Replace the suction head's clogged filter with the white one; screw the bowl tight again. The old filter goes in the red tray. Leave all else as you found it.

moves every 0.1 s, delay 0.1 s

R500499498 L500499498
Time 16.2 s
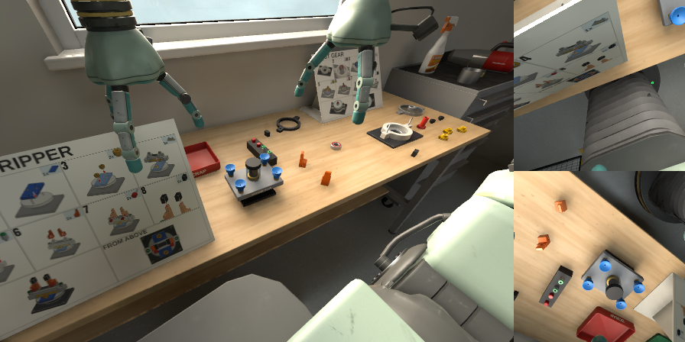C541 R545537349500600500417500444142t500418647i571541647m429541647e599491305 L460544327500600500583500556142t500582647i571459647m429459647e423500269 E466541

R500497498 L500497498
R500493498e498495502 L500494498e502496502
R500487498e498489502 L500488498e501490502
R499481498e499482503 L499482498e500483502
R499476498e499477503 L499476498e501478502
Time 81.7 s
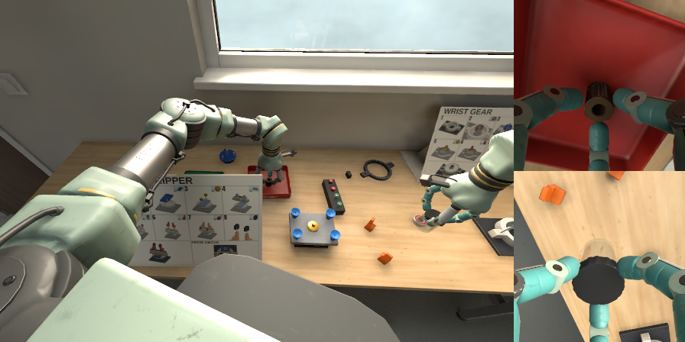C549 R623620317499600500574500567037t500473646i522512646m476514646e640544250 L516655378500600500575500433033t500524647i522487646m479488647e462567344 E521549

L474452498
Rt499524489 L456466496
L440483495
L435493496
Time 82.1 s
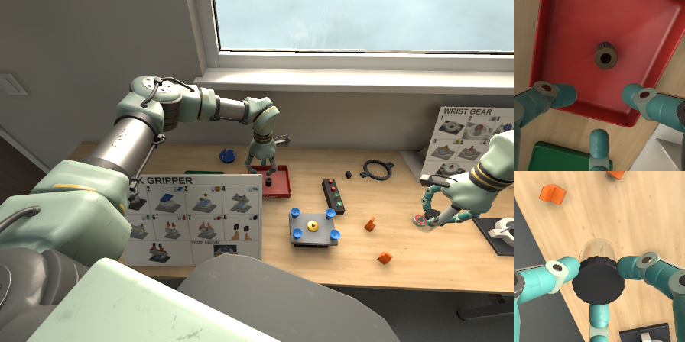C549 R623620317499600500574500567037t500473646i522512646m476514646e640544250 L507641378500600501575500434044t500530647i526485646m474485646e451556345 E521549

L433498496
L434500495
L434500495
L434500495
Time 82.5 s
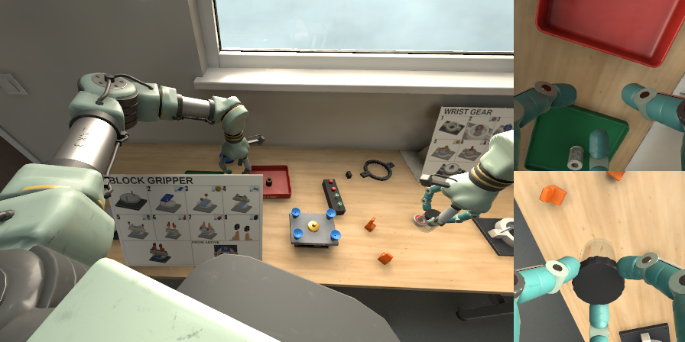C549 R623620317499600500574500567037t500473646i522512646m476514646e641544250 L484640376500600500575500434044t500530647i526485646m474485646e431553342 E521549

L434500496
L434501495
L435504495
L439509495
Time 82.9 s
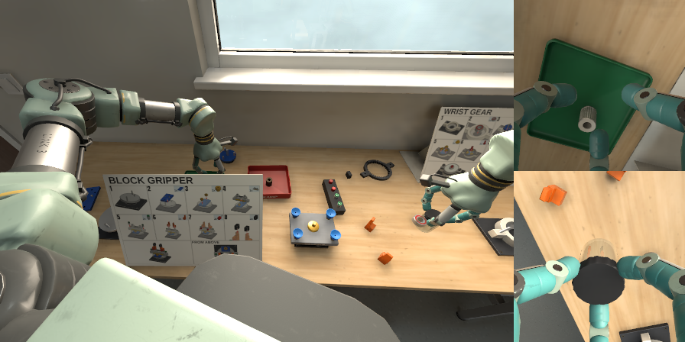C549 R623620317499600500574500567037t500473646i522512646m476514646e641544250 L461641375500600500575500434044t500530647i526485646m474485646e413552335 E521549

L454519496
Rt499524489i477484486 L472526497
L488521499
L496511499
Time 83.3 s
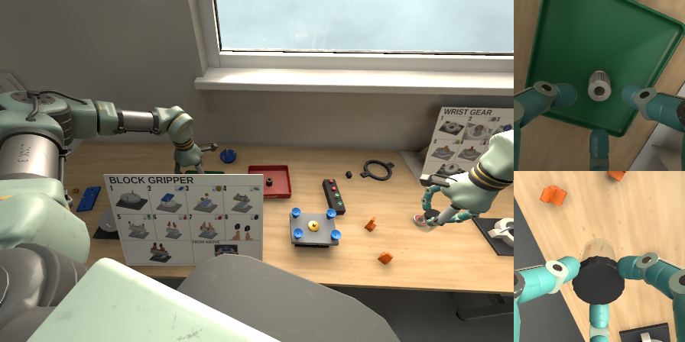C549 R623620317500600500574500567037t500473646i523512646m476514646e641544250 L446648374500600500575500434044t500530647i526485646m473485646e403555329 E521549

hold
hold
hold
hold
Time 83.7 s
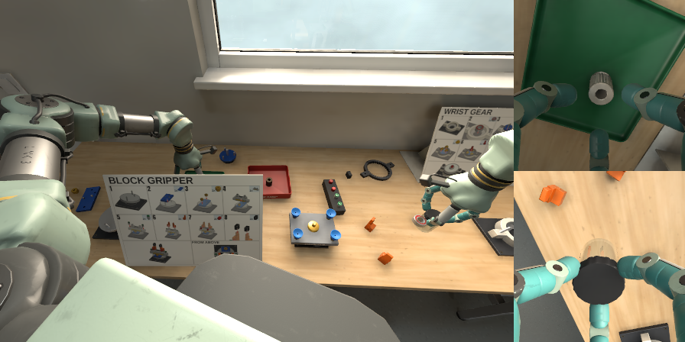C549 R623620317499600500574500567037t500473646i523512646m476514646e641544250 L445650374500600500575500434044t500530647i526485646m473485646e403556329 E521549

hold
L501498499
hold
hold
hold
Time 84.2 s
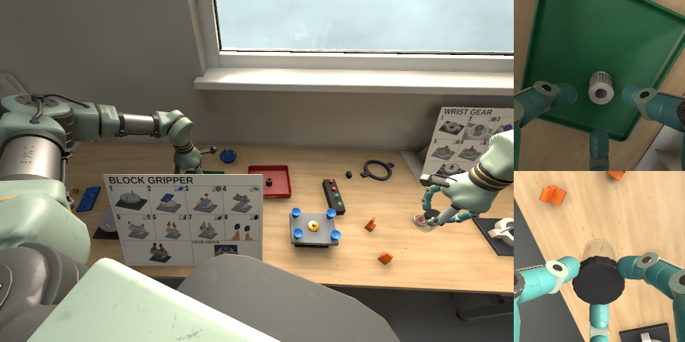C549 R623620317500600500574500567037t500473646i523512646m476514646e641544250 L446650374500600500575500434044t500530647i526485646m473485646e403556329 E521549

hold
L500507498
L500515498
L500520497
L500517498
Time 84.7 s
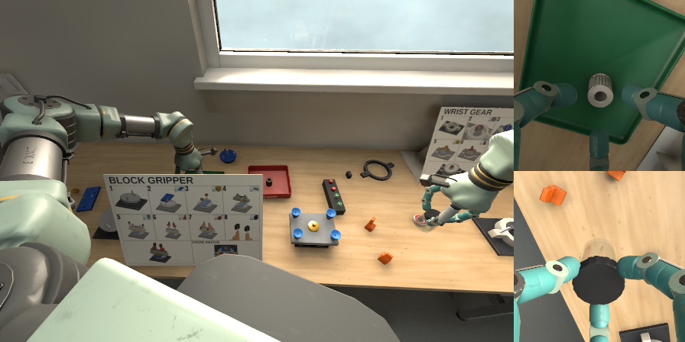C549 R623620317500600500574500567037t500473646i523512646m476514646e641544250 L446652374500600500575500434044t500530647i526485646m473485646e404557329 E521549

L500514498
L500511499
L500507499
hold
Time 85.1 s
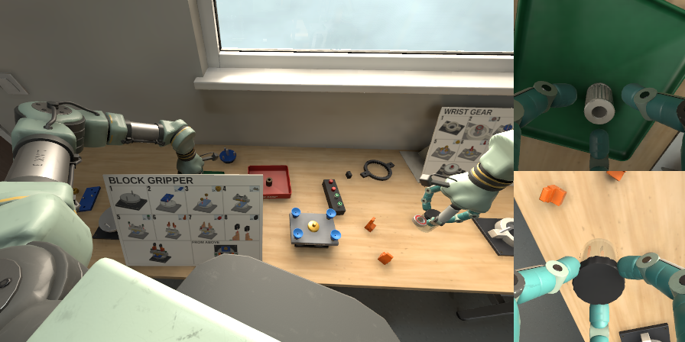C549 R623620317500600500574500567037t500473646i523512646m476514646e641544250 L446658374500600500575500434044t500530647i526485646m473485646e405561330 E521549

hold
hold
L500499498t500495500i497502501m503502501
Lm504502501
Lt500494500i496502500m504503500
